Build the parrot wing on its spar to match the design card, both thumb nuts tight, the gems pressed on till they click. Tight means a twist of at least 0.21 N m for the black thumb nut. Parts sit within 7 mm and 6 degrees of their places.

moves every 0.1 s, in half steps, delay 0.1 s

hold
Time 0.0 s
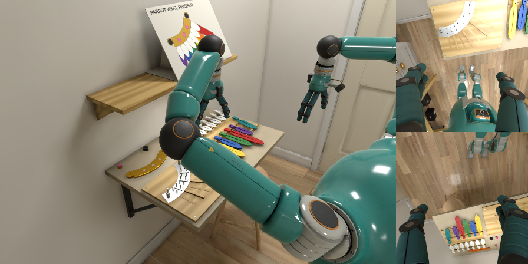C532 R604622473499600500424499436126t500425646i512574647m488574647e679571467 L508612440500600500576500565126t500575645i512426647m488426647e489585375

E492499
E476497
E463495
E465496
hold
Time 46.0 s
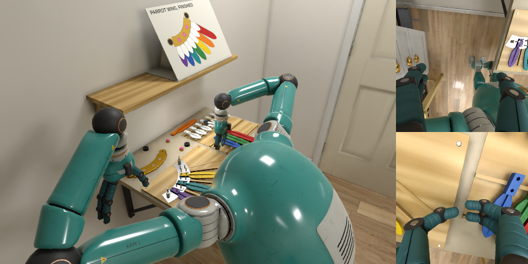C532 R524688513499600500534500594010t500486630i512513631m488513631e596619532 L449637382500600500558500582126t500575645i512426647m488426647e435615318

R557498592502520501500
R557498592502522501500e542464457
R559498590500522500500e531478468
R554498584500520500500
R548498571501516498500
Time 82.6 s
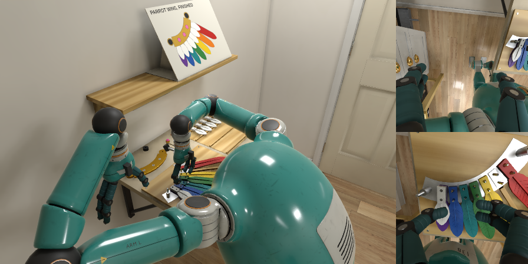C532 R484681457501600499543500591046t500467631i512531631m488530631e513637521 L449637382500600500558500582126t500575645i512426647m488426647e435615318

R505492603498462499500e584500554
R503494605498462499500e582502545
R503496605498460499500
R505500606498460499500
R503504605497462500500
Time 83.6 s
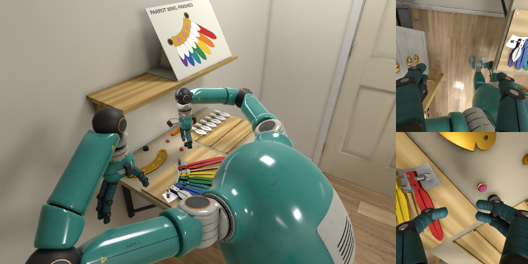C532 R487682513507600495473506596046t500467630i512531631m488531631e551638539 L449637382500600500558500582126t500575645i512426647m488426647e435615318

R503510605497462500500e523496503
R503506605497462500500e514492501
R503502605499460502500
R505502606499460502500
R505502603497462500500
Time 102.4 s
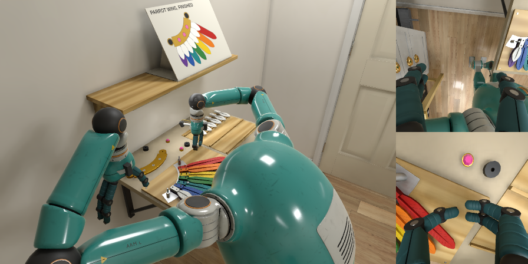C532 R498688515500600500522500598010t500486630i512513631m488513631e567636541 L449637382500600500558500582126t500575645i512426647m488426647e435614318

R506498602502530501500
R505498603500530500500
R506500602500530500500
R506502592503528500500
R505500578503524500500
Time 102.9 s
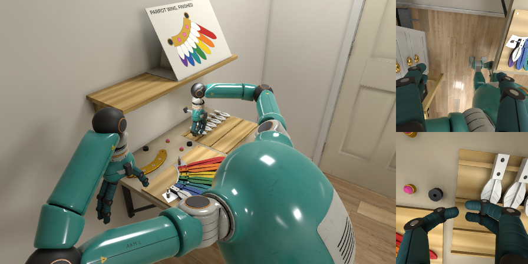C532 R499688540500600499546501589010t500486630i512513631m488513631e574634540 L449637382500600500558500582126t500575645i512426647m488426647e435614318

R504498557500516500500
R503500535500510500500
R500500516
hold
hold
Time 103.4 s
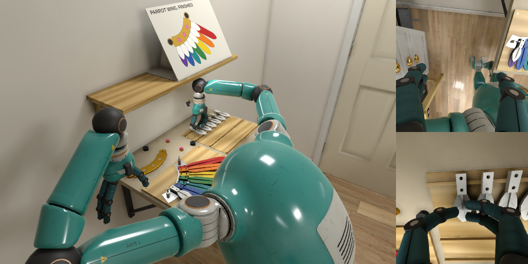C532 R500688556500600499560500580010t500486630i512513631m488513631e573635540 L449637382500600500558500582126t500575645i512426647m488426647e435614318

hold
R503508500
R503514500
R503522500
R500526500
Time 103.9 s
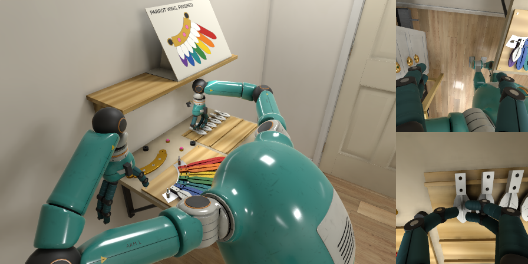C532 R501689556500600500560500580010t500486630i512513631m488513631e573635540 L449637382500600500558500582126t500575645i512426647m488426647e435614318

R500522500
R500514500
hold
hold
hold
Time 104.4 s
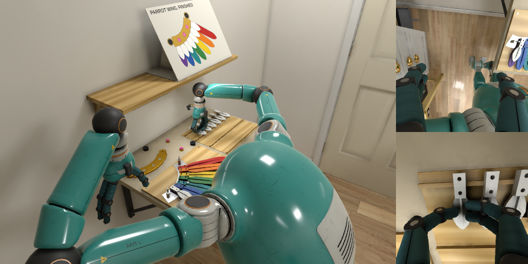C532 R501693556500600500560500580009t500486629i512513631m488513630e574636540 L449637382500600500558500582126t500575645i512426647m488426647e435614318

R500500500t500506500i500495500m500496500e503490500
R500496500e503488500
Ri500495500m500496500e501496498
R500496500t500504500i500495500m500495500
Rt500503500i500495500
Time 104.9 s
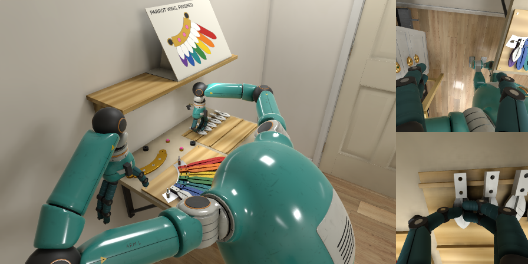C532 R501693556500600500560500580000t500492629i512508631m488509630e574635540 L449637382500600500558500582126t500575645i512426647m488426647e435615318

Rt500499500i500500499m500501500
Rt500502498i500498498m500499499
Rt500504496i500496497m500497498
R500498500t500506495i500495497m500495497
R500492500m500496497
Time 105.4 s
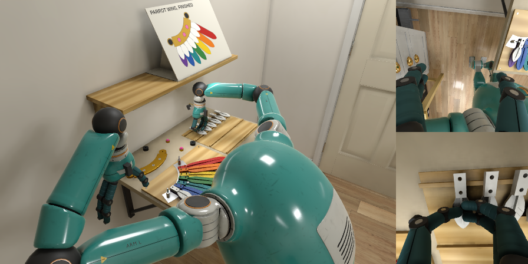C532 R501693556500600500560500580000t500492629i512507631m488507630e574635540 L449637382500600500558500582126t500575645i512426647m488426647e435614318

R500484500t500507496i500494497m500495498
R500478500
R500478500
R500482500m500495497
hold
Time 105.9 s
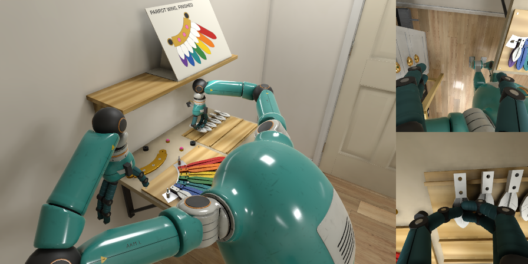C532 R501688556500600500560500580000t500492630i512507631m488507631e574634540 L449637382500600500558500582126t500575645i512426647m488426647e435614318

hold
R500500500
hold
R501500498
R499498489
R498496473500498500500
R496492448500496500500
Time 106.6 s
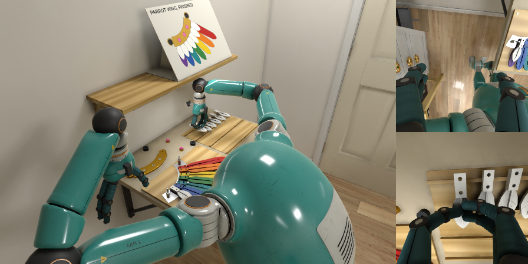C532 R501687554500600500560500580000t500492630i512507631m488507631e574633540 L449637382500600500558500582126t500575645i512426647m488426647e435614318

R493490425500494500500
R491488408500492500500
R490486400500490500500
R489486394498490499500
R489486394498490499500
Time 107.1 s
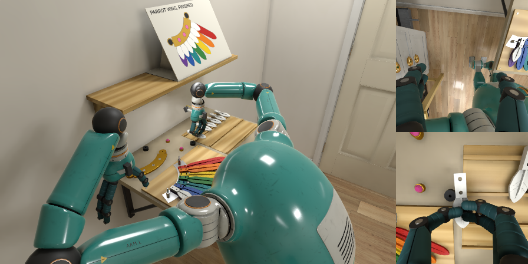C532 R499684535500600501555499584000t500492630i512507631m488507631e573633540 L449637382500600500558500582126t500575645i512426647m488426647e435614318

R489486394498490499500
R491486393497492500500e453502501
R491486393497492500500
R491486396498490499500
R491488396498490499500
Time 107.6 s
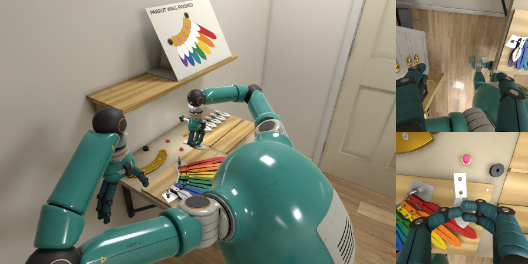C532 R496681506499600501548500588000t500492630i512507631m488507630e561634540 L449637382500600500558500582126t500575645i512426647m488426647e435615318

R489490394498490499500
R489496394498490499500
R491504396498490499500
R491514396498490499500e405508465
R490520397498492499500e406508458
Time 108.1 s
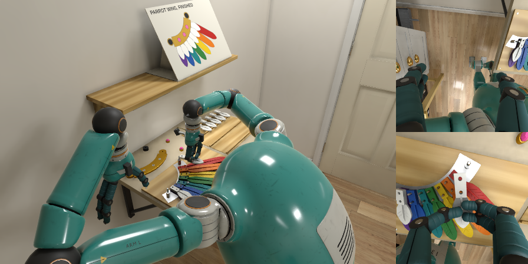C532 R493679478500600501539500592000t500492630i512507631m488507630e537637536 L449637382500600500558500582126t500575645i512426647m488426647e435615318

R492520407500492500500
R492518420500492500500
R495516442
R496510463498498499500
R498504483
